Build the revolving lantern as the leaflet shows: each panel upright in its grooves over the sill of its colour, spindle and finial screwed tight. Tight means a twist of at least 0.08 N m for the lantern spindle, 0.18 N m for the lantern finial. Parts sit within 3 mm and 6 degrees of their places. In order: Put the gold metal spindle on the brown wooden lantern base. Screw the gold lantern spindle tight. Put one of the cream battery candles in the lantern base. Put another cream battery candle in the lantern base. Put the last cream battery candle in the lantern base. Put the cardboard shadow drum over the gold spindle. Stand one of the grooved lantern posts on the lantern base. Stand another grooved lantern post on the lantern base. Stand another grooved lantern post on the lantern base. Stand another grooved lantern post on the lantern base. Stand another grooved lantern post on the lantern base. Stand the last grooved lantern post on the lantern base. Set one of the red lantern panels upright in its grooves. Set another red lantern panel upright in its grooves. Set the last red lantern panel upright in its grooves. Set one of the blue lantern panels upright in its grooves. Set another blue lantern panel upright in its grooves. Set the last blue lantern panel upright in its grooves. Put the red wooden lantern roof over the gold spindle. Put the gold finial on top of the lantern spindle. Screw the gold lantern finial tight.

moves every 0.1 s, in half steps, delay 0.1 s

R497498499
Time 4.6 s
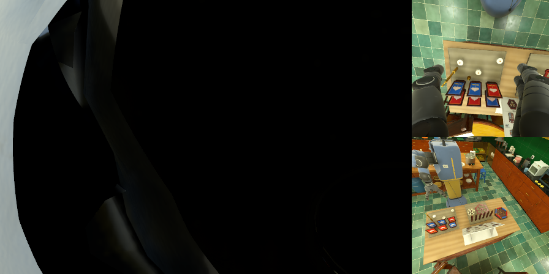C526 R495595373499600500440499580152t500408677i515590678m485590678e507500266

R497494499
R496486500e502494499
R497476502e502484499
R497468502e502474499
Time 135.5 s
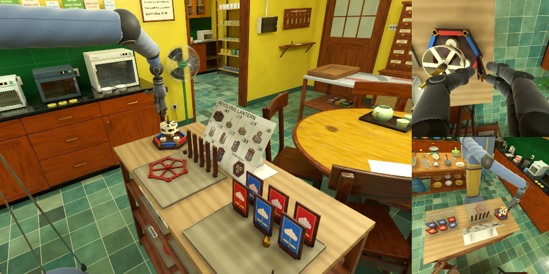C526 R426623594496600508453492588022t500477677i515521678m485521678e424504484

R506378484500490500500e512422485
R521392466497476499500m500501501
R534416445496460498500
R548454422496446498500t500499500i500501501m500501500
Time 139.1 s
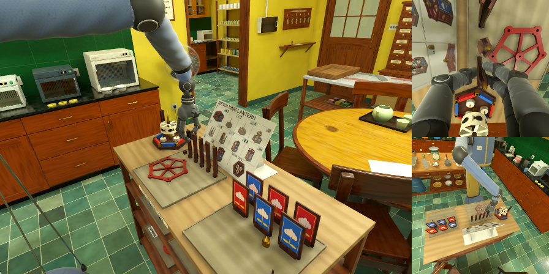C526 R471634525495600497418494442006t500485677i515513678m485513678e455491436

R498468501t500521490i500484493m500486494
R498470501i500483493m500485493e498484504
R497480499
hold
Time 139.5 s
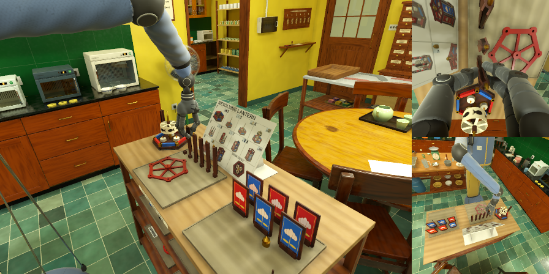C526 R471629525495600497418494442002t500488676i515512678m485513677e455487435

hold
hold
R493474504
R486448509500502500500
R470424524500508500500
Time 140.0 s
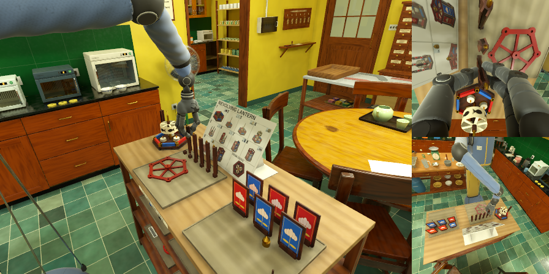C526 R470627525495600497418494442002t500488676i515512678m485512677e455485435

R451416543500516500500
R429418564498522501500
R413434576498526501500e474480557
R406448583498528501500
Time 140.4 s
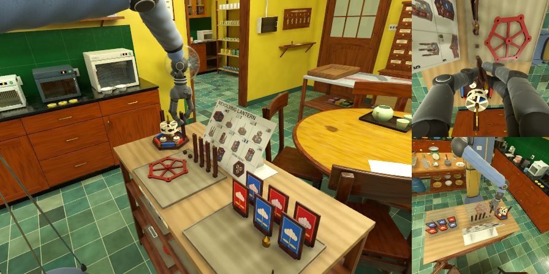C526 R461611533495600497413494451002t500488676i515512678m485512677e453478438

R406458583500530500500
R403470585500530500500
R403478585498530501500e461514577
R399492588498532501500e455522583
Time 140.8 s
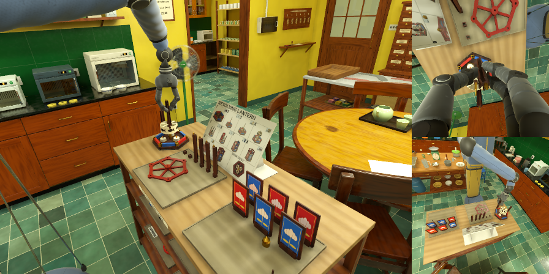C526 R442602551494600498404494471002t500488676i515512678m485512677e447476451

R403512585500530500500e454534581
R412540575500526500500
R429564559501522502500
R450586541501516502500
